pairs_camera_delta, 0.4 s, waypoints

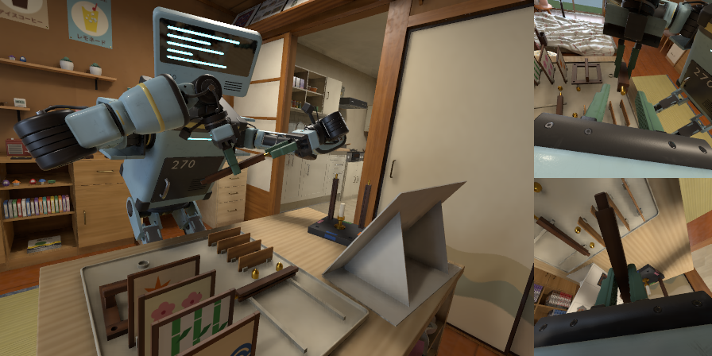R -87 -24 661, 32 89 32, -33 -22 92, 17. L 15 -71 686, -89 39 -22, -32 -22 92, 40. Base. Camera 360, 9 -98 -19

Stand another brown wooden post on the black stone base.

R: position x=+0 y=+0 z=+0 grip=-17 | L: position x=-49 y=+22 z=-12 rotation rx=-0.4 ry=+0.0 rz=-0.2 | base forward=+0 left=+0 turn_left=+0.0
